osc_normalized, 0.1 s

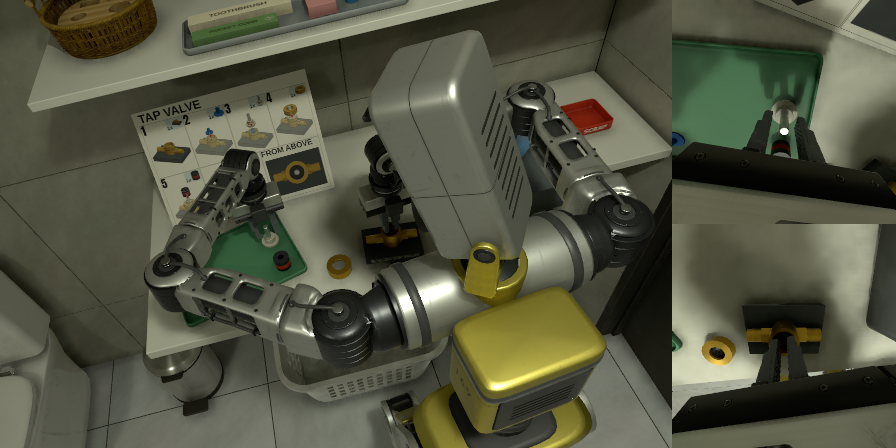R 361 35 74, 0 0 -100, 0 -100 0, 11. L 484 296 50, 0 0 -100, 0 -100 0, 32. Base. Camera -316 257 931, 64 -10 -76, -31 -94 -14

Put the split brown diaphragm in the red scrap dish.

[0.003, -0.013, 0.083, 0.000, 0.000, 0.000, 0.87, -0.007, 0.014, 0.084, 0.000, 0.000, 0.000, 0.42, 0.000, 0.000, 0.000]
